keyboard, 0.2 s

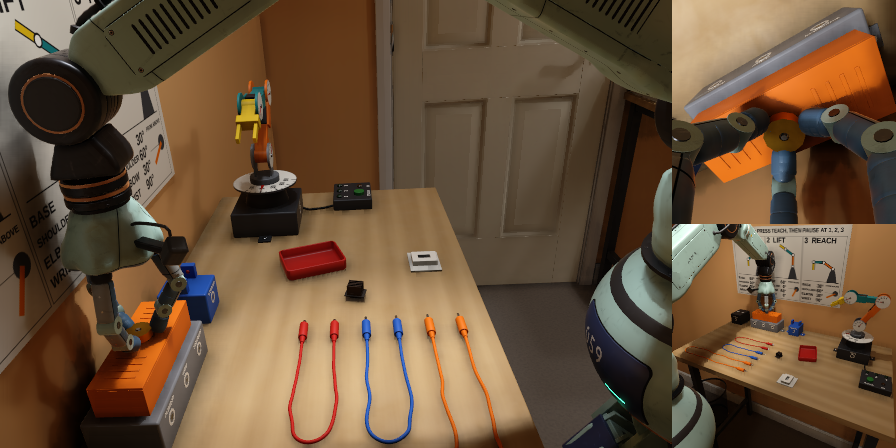R -236 330 454, 1 100 0, -86 1 -50, 22, tips 0 -20 146, 17 10 146, -16 9 146. Base. Camera 433, -3 43 90, 100 6 0

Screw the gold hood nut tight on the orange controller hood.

> x15 thumb 0 -1 1 index 1 0 2 middle -1 1 1
